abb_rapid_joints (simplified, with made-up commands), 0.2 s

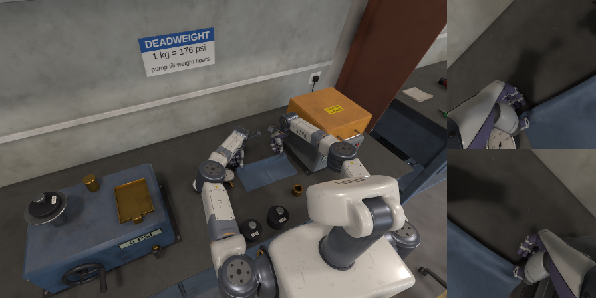R joints 84 15 -96 30 93 -70 5, 719 -211 904, -43 -9 -90, 88 17 -44, 25, tips 15 27 124, 21 66 125, 4 68 126, -13 67 122, -28 69 109. L joints 87 3 -103 44 88 -71 54, 675 24 904, -42 -8 -90, -89 -17 43, 25, tips 15 -27 124, 21 -66 126, 3 -69 126, -13 -67 122, -28 -68 109. Torso joints 708. Base. Camera -92 311 1854, 68 -18 -72, -24 -97 1
T_ROB_R: MoveAbsJ [84.2,14.7,-96.4,30.2,92.7,-70.1,4.8], v10, fine, tool0;
T_ROB_R: g_MoveTo 25.1;
T_ROB_R: Set_thumb [15.2,26.8,124.1];
T_ROB_R: Set_index [21.0,66.3,125.1];
T_ROB_R: Set_middle [4.3,67.5,126.0];
T_ROB_R: Set_ring [-12.6,66.7,121.6];
T_ROB_R: Set_little [-27.9,68.5,109.1];
T_ROB_L: MoveAbsJ [87.1,3.4,-103.3,44.5,88.2,-71.5,54.2], v10, fine, tool0;
T_ROB_L: g_MoveTo 25.4;
T_ROB_L: Set_thumb [15.1,-27.0,124.1];
T_ROB_L: Set_index [21.1,-66.1,125.8];
T_ROB_L: Set_middle [3.4,-68.7,126.3];
T_ROB_L: Set_ring [-12.7,-67.1,121.7];
T_ROB_L: Set_little [-28.0,-68.5,109.2];
Set_torso [707.9];
Set_base [0.0,0.0,0.0];

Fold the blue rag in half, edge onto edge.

T_ROB_R: MoveAbsJ [87.1,21.5,-100.1,44.0,91.4,-60.9,12.9], v300, fine, tool0;
T_ROB_R: g_MoveTo 24.9;
T_ROB_R: Set_thumb [15.1,26.9,124.1];
T_ROB_R: Set_index [21.0,66.7,125.1];
T_ROB_R: Set_middle [4.4,66.9,125.5];
T_ROB_R: Set_ring [-12.9,66.0,121.3];
T_ROB_R: Set_little [-27.8,68.6,109.0];
T_ROB_L: MoveAbsJ [91.2,6.1,-108.6,53.5,83.7,-65.5,63.0], v200, fine, tool0;
T_ROB_L: g_MoveTo 25.7;
T_ROB_L: Set_thumb [15.2,-27.2,123.9];
T_ROB_L: Set_index [21.1,-65.8,125.9];
T_ROB_L: Set_middle [4.4,-67.7,125.3];
T_ROB_L: Set_ring [-12.7,-67.3,121.5];
T_ROB_L: Set_little [-27.9,-68.5,109.2];
Set_torso [706.5];
Set_base [0.0,-0.1,0.0];
